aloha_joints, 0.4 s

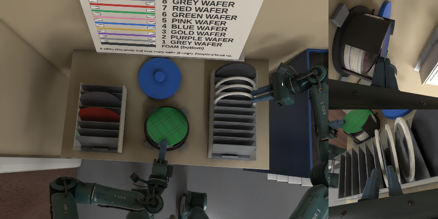R joints 77 41 -87 44 -45 92 -84, 547 -273 974, -19 72 -66, 96 -1 -28, 16. L joints 29 28 -94 123 -48 -90 -3, 369 35 925, 96 -10 -24, 24 -1 97, 0. Torso joints 447. Base. Camera 309 29 1957, 17 1 -98, 6 -100 0
[0.511, 0.486, -1.634, 2.155, -0.844, -1.575, -0.046, 0.00, 1.351, 0.717, -1.527, 0.763, -0.792, 1.599, -1.463, 0.15, 0.447, 0.000, 0.000, 0.000]

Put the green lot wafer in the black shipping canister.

[0.499, 0.481, -1.690, 2.058, -0.979, -1.558, 0.054, 0.00, 1.332, 0.706, -1.530, 0.783, -0.791, 1.577, -1.443, 0.15, 0.447, 0.000, 0.000, 0.000]
